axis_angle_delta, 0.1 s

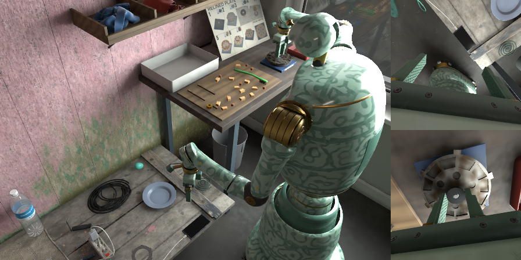R 478 -577 883, 0 0 -100, -15 -99 0, 35. L 422 292 630, 0 0 -100, 47 -88 0, 110. Base. Camera -139 991 1746, 46 -60 -66, -80 -61 0

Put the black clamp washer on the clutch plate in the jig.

right position: 0.0 0.0 -0.2; gripper: 2.6
left position: 0.0 0.0 0.0
base: 0.0 0.0 0.0
